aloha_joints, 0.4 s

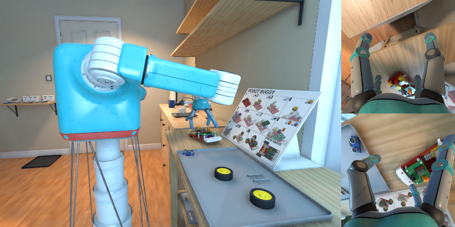R joints 77 21 -65 91 77 -98 62, 421 -14 910, 0 -2 -100, 94 34 0, 90, tips 0 -54 123, 96 0 109, 0 50 123, -96 0 108. L joints 76 49 -70 77 -92 87 58, 551 258 913, 0 0 -100, 96 27 0, 126, tips 0 73 123, 72 0 123, 0 -73 123, -72 0 123. Torso joints 431. Base. Camera 63 -761 1111, 27 95 -17, 96 -27 -1
[1.332, 0.862, -1.214, 1.345, -1.614, 1.519, 1.018, 1.00, 0.000, 0.073, 0.123, 0.072, 0.000, 0.123, 0.000, -0.073, 0.123, -0.072, 0.000, 0.123, 1.342, 0.366, -1.127, 1.594, 1.338, -1.710, 1.084, 0.71, 0.000, -0.054, 0.123, 0.096, 0.000, 0.109, 0.000, 0.050, 0.123, -0.096, 0.000, 0.108, 0.431, 0.000, 0.000, 0.000]

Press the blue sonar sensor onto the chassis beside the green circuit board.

[1.332, 0.862, -1.214, 1.345, -1.614, 1.520, 1.018, 1.00, 0.000, 0.073, 0.123, 0.072, 0.000, 0.123, 0.000, -0.073, 0.123, -0.073, 0.000, 0.123, 1.272, 0.494, -1.125, 1.822, 1.350, -1.718, 1.034, 0.49, 0.000, -0.042, 0.123, 0.096, 0.000, 0.109, 0.000, 0.031, 0.123, -0.096, 0.000, 0.109, 0.431, 0.000, 0.000, 0.000]
